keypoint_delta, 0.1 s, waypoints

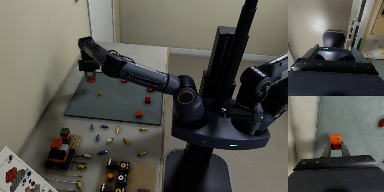R -277 819 1129, 0 100 0, 97 0 26, 31. L 360 642 597, 0 100 0, -99 0 12, 110. Base. Camera 906, 2 64 77, 100 -4 0

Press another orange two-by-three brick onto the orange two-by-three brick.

R485484404529501509471500489 L500500500500500501500501501 B500501500
